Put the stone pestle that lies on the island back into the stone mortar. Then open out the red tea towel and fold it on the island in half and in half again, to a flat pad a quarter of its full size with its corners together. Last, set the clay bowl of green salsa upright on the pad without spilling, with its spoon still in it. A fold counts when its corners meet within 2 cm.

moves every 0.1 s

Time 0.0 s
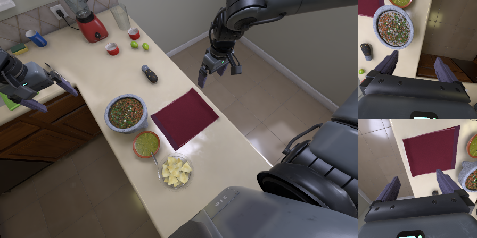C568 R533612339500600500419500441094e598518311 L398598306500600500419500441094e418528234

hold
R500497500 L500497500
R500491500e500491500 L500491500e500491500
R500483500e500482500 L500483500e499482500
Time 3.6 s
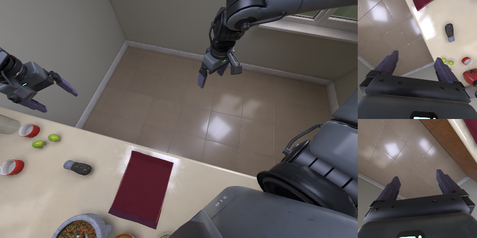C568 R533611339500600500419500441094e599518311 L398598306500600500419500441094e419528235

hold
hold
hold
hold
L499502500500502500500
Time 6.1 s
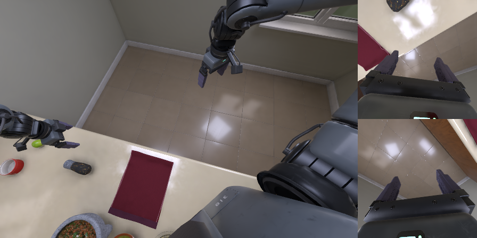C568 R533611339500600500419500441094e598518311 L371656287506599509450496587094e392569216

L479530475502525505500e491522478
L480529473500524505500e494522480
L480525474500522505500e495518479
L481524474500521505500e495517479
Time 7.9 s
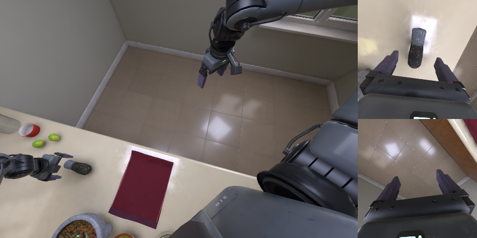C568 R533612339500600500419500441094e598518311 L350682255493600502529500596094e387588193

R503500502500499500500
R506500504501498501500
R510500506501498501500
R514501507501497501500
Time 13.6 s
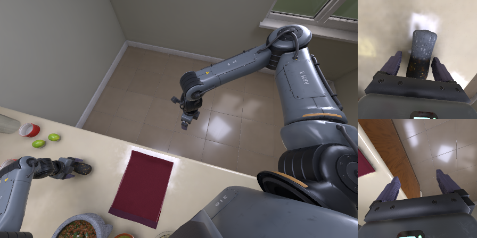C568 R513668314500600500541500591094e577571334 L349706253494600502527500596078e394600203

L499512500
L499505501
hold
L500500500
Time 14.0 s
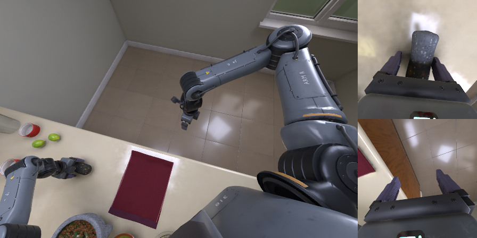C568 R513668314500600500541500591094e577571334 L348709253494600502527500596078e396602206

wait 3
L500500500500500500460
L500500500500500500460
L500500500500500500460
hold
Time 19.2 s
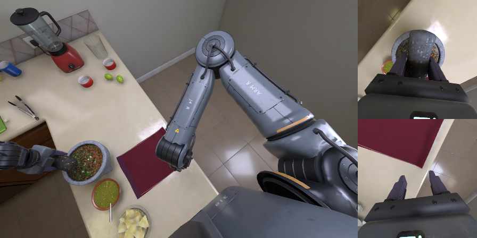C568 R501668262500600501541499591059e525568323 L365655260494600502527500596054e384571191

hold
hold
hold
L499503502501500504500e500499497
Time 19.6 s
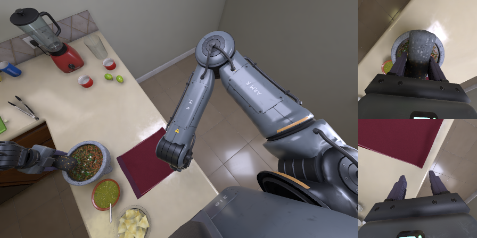C568 R501668262500600501540499591059e525568323 L365656261493600502527500596054e384571191

L498510503502500508500e500498495
L498518503503500512500e499502495
L497523506505500516500e500509496
L498525505505500517500e501514498
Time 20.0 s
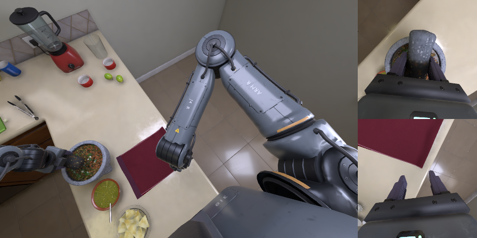C568 R501668262500600501541499591059e525568323 L364663262476597506527500596054e384573189

L498522506505500515500e501513498
L498521504504500512500
L499518503503500508500
L499516502502500505500
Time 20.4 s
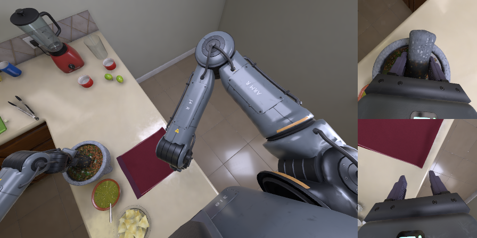C568 R501668262500600501541499591059e525568323 L363675264457589513527499596054e385579189

L499514501
L500511500500500501500
L499508500500500501514
L500504500500500500512
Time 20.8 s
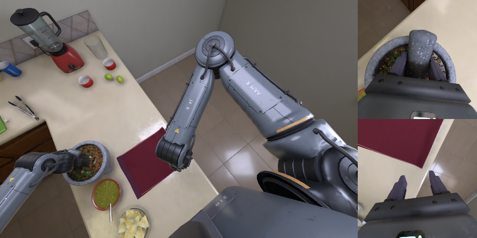C568 R501668262500600501541499591059e525568323 L363681265455588513527500596054e385583191

hold
L500500500
hold
hold
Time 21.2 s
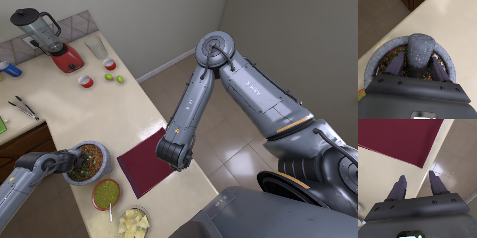C568 R501668262500600501541499591059e525568323 L363680265456589513527500596066e385583191

hold
hold
hold
R500503500500502500500 L505489498
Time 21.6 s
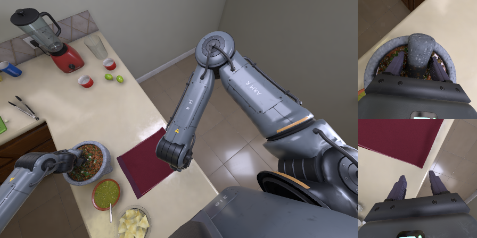C568 R501668262500600501541499591059e525568323 L363680264456589513527500596066e385583191

R500507500500504500500 L511478497
R500511500500507500500 L518468497
R501513501500509500500 L525463498
R502515501500509500500 L531466503e499484509
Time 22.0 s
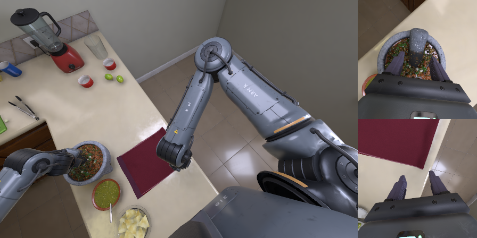C568 R501673262500600501551499586059e525572323 L373665264456589513527499596066e384578188

R501515501500509500500 L536475509e502479524
R501515501500510500500 L542484516e505475538
R501514501500510500500 L546491520e511474549
R501515501500509500500 L548495523e519472554
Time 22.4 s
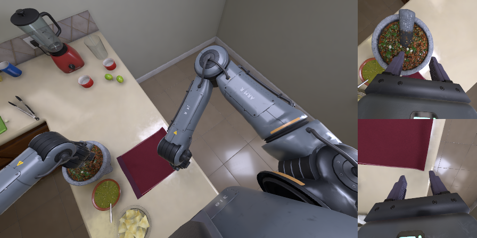C568 R502680262500600500563499578059e526578323 L392659271456589513527499596066e387568203

R501515501500509500500 L548497523e524473554
R501514500500509501500 L548499523499501499500e529474552
R501514500500509501500 L548502523499503499500e534478550
R500515501500509500500 L545505522498504498500e531490541
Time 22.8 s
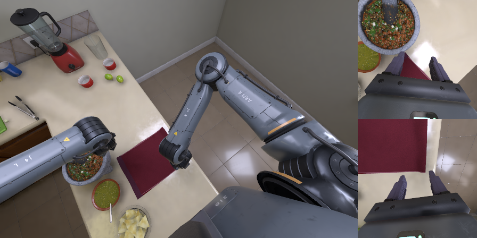C568 R502687263500600500573500568059e528583323 L413659281457589514530500595066e400557227

R501515501500509500500 L544509521497506496500e526503532
R501514500500509500500 L543514520496509494500e521511525
R501512500500508500500 L543518520496511493497e520513522
R500507500500505500500 L541523519495512493500
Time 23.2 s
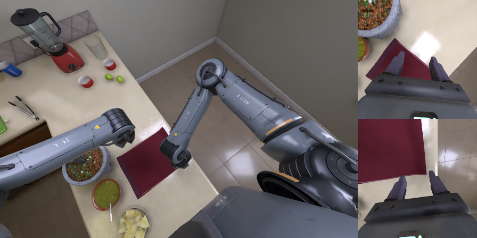C568 R502693263500600500581500558059e529588322 L432666290466593513543503590066e410560239

R500503500 L540526518494514492500
L540526518494515491500
L539527517494515491497
L540528517494515491500
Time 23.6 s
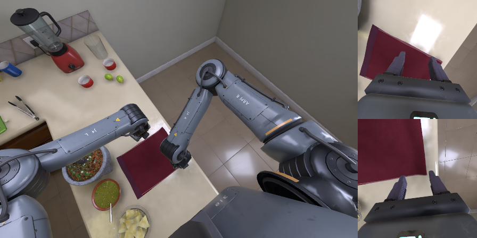C568 R502693263500600500582499558059e529589322 L450678298482598509563505578062e419569247

L539527517494515491500
L539527517494515490500
L538526516494514491500
L530521513496511493497
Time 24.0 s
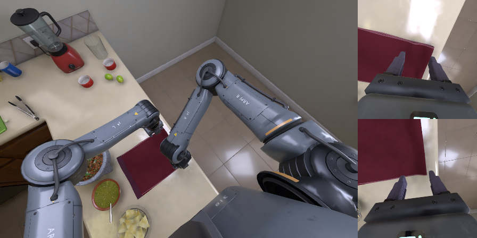C568 R502693263500600500582499558059e529589322 L467690306496600502579502562059e432579253

L522514509497508495497
L510507504499504497500
L504502502500501499500
hold
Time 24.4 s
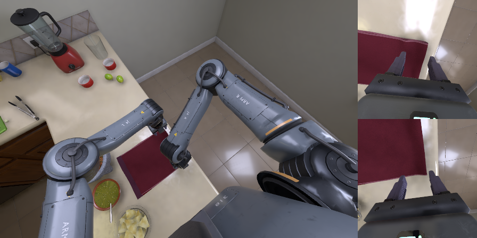C568 R502693263500600500582500558059e529589322 L471693307500600500582500557059e438583255

hold
R501511501500501500503 L499511499500500500503
R501523502 L498523499
R501529502 L499529499
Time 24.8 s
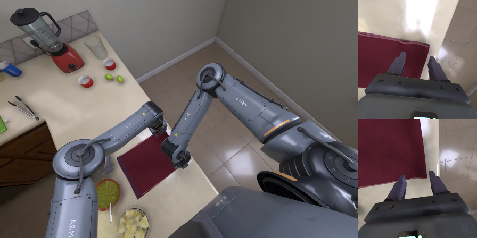C568 R502698263500600500582499557060e530592322 L471698307500600500582500557059e440586255

R501530502 L499529500e509525495
R501524502 L499525500e508525494
R501517500 L500518499e506519495
R500512500 L500512500
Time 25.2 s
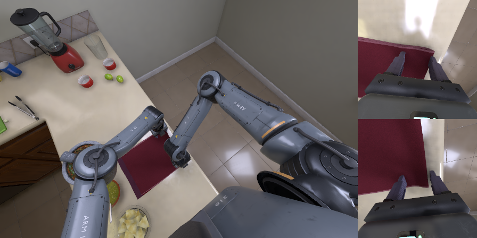C568 R503710264500600501582499557062e531599320 L470709307500600500582500557062e444596253

R499508500 L499508500
hold
R501504500500500500500 L500504499
hold
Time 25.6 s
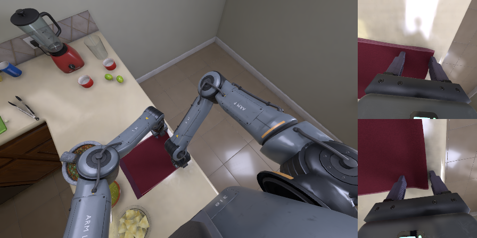C568 R502710264499600499582501557062e532600320 L470710307499600500582501557062e445597253

hold
R501502500 L500503499
R501502500501500499460 L500502499500500499490
R501502500501500499460 L500502499500500499490
R501502500501500499460 L500502499500500499490
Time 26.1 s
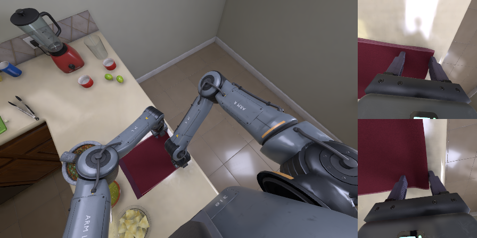C568 R502710264499600499582501557049e532599320 L470710307500600500582500557062e445597253

R501502500501500499460
R502502501501500499490 L500502499500500500490
R502502501501500499490 L501502499500500500490
R502502501501500499491 L501502499500500499490
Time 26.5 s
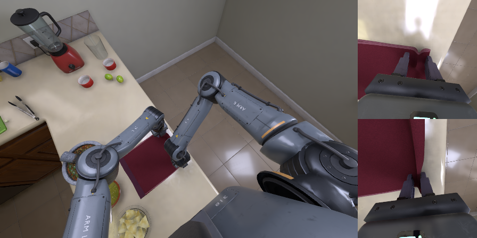C568 R502710264500600500582500558028e532599320 L470710307499600500582501557041e445597253

R501502500500500500490 L500502499500500499490
R500502499500500500490 L500502499500500500490
R501502500501500499490 L500502499500500500490
R502502500501500499493 L500502499500500500490
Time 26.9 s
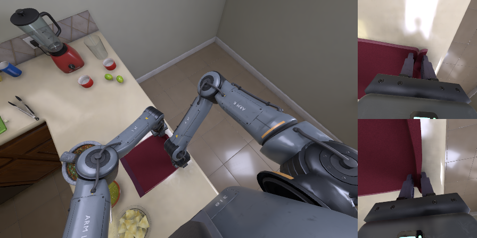C568 R502710264500600500582500558022e532599320 L470710307500600500582500557021e444597253

R501502499500500500490 L500502499500500500490
R501502499500500500490 L500502499500500500490
R501502500500500500490 L500502499500500499493
R501502500500500500495 L500502499500500499494
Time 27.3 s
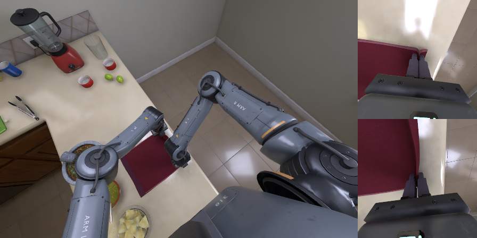C568 R502710264500600500582501558007e532599320 L470710307500600500582500557006e444597253

R501502500500500499495
hold
R501502500501500500500
L500502499500500500490
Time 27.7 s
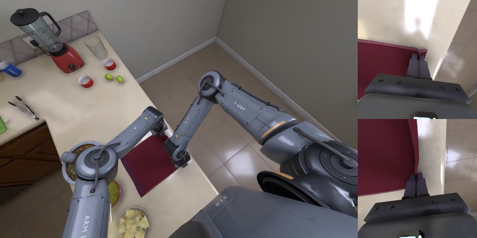C568 R502710264500600500582500558007e532599320 L470710307500600500582500557005e444597253

hold
R501501500
R501498500 L499498499
R500493500 L499493499
R498484500 L498484500
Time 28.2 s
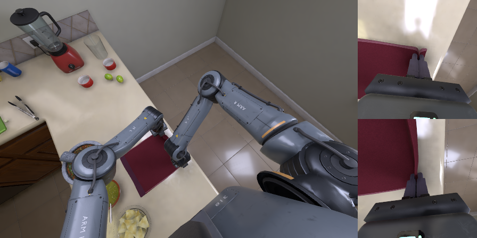C568 R503709264500600500582500558006e532599320 L470708307500600500582499557005e442596253

R496475501e495482505 L497475501
R495467502e494476506 L495467501
R495461502 L495461501
R495457502 L494457502499499500500
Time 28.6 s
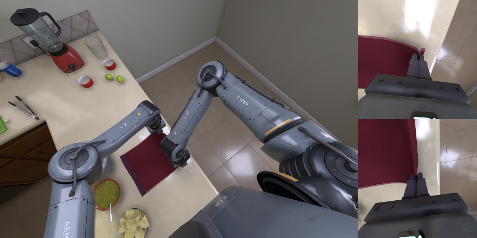C568 R501695265500600500582500558006e530589323 L468695307500600501582499557005e435587253

R495456503 L493456502
R494455504500499500500 L492454501499499500500
R493453504500498500500e497464503 L491453501499498500500
R493452504500497499500e495453501 L490452502500498500500e487468497
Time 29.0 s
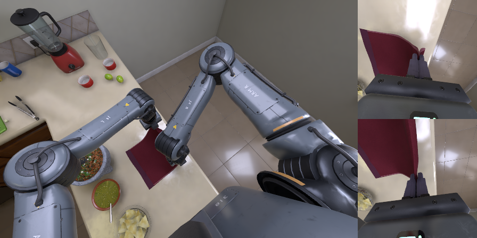C568 R498674266499600500581500559006e529575325 L465674308500600500581500559005e428575252

R492451505500496499500e497447499 L488451501500497501500e489460497
R492451506500495500500e504452500 L486451500499495500500e493456494
R493452508500495500500e511460500 L485453500499494500500e493458492
R493454509500492499500e514456498 L483454499500492500500e492460490
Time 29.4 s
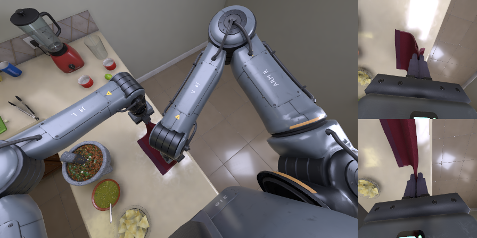C568 R495655268499600500577500564006e531554325 L460655308500600500577500563005e424556249

R492455511500490499500e516451495 L481455497500490500500e493461488
R492458514500488500500e520459496 L478457495499488500500e493465485
R493461516499485500500e522471498 L477461494499485500500e493469483
R494466517499483499500 L477466493499483500500e492474483
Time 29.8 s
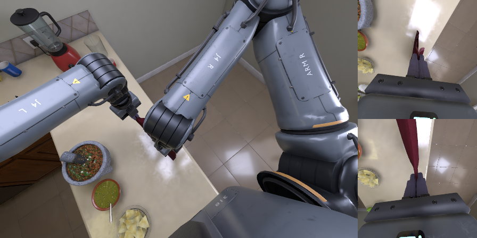C568 R492635274499600500565500576006e540536324 L451635307500600500566500575005e420540242

R493471518500483499500 L477470491500482500500e492476483
R493478519500483500500 L479477489500482500500e491482483
R493482519500482500500 L481483489500482500500e490489485
R493487520500481500500e509483493 L483488489499482500500e492489486
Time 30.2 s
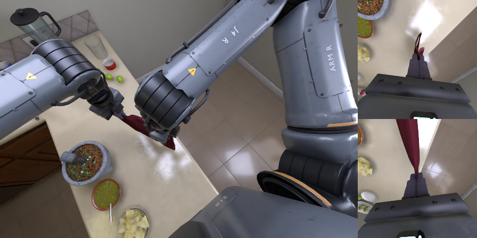C568 R489622283500600500540500592006e547529323 L440622302500600500539500592005e415532234

R492492520500482500500e507481492 L484491489499482500500e493489487
R492495520500482500500 L486495488500482500500
R492496519500482500500 L487497487500482500500
R490497520501482500500 L488497487499481500500e490498487
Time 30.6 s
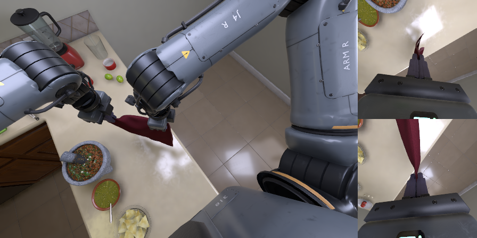C568 R485619292500600499512501599006e549524321 L434619297500600500513500599005e411530228

R490498520501481500500 L490498487499481500500e495492487
R489498519500481500500 L492499487500482500500e494494487
R488499519500482500500 L492499487500482500500
R487499519500482500500 L493499487500482500500
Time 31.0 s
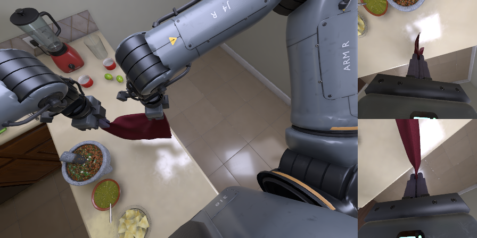C568 R480618301500600500484500599006e548523320 L430618291500600500484500599005e408528223

R487500519500482500500 L495499487500482500500
R486500518500482501500 L496500488500482500500
R486500517501483501500 L496500488499483500500e496496491
R489500515501486500500e492502499 L497500490499485500500e500490492
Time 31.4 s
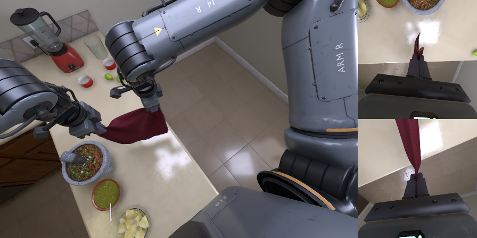C568 R475618308500600500461500592006e544523319 L428618286500600500461500592005e404528218

R491500512500488500500 L498500492500488500500e499494493
R494500508500492500500 L499500494500492500500
R496500505500495500500 L499500496500495500500
hold
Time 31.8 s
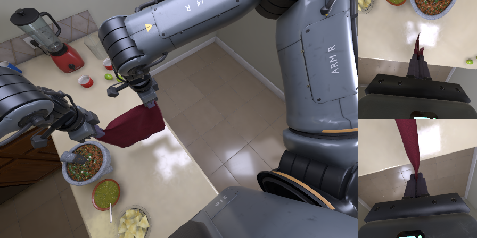C568 R471618313500600500446500584006e542524318 L427618282500600500446500584005e403527215

L500500500
hold
hold
hold
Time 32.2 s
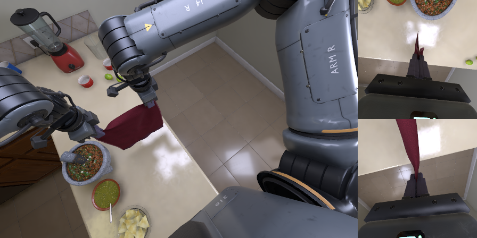C568 R471618313500600500446500584006e542524318 L427618282500600500446500584005e403527215

hold
hold
R501502498 L501503498
R503506496 L503506496500499500500
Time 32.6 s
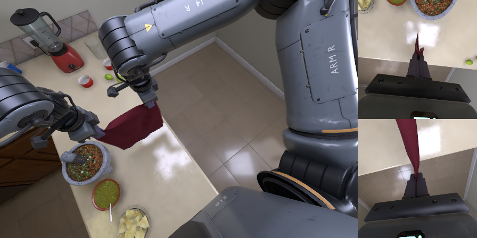C568 R471619313500600500446500584006e542524318 L427619282500600500446500584005e403527215

R506512492500499500500 L506511492
R508516489 L508516489500499500500
R509521486500499500500 L509521486500498500500
R510524484500499500500 L510524484
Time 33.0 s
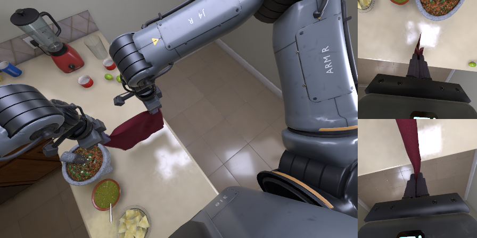C568 R474626308500600500445500583006e542527320 L430626278500600500444500583005e401531214

R512525483500498500500 L512525483500499500500
R513526482 L513526482500499500500e495511500
R514528480 L514528480500499500500e495511501
R516530478 L515530478500499500500e494515502
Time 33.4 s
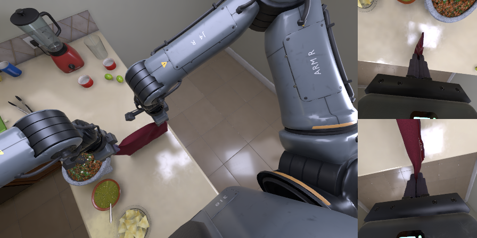C568 R480638300500600500443500582006e541533323 L436638269500600500443500582005e398536215

R517533476500499500500 L517533476e495517504
R518535474 L518535473
R519535473 L519535472
R520535472e486520501 L520535473
